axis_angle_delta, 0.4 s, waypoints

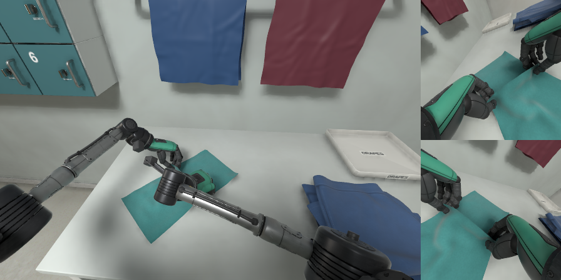R 501 101 30, 15 14 -98, 81 -58 4, 0, tips 16 43 122, 21 58 124, 4 58 125, -12 55 120, -28 57 109. L 602 199 30, -14 -16 -98, -56 82 -6, 0, tips 17 -44 122, 22 -58 125, 4 -55 124, -12 -52 121, -28 -54 109. Base. Head 6 31. Camera 136 9 531, 79 8 -61, 10 -100 -1

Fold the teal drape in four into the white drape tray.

right position: 0.0 0.0 4.7; rotation: -0.16 0.38 0.91 0.6; gripper: 0.0; thumb: 0.2 2.1 -1.0; index: -0.1 -1.3 -0.5; middle: 0.0 -0.8 -0.3; ring: 0.0 -0.1 0.0; little: 0.0 -0.1 0.0
left position: 0.0 0.0 4.7; rotation: 0.44 0.21 0.87 0.6; thumb: 0.2 -2.0 -1.0; index: -0.1 1.6 -0.6; middle: 0.0 0.5 -0.2; ring: 0.0 0.1 0.0; little: 0.0 0.2 0.0
base: 0.0 0.0 0.0
